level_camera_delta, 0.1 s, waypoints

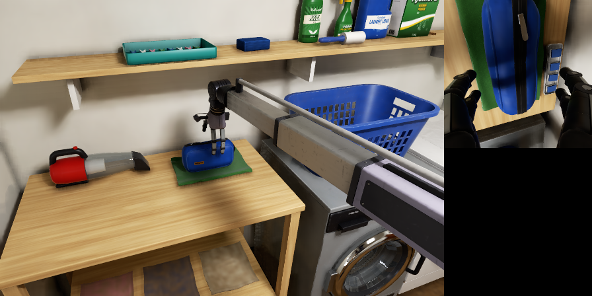R -39 593 1118, -13 96 24, -30 -27 91, 126, tips 18 -71 147, 18 71 147, -18 70 147, -18 -71 147. Camera 734, 0 49 87, 100 0 0

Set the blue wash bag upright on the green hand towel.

R510480460526502504500t500500499i500500500m500500500r500500500
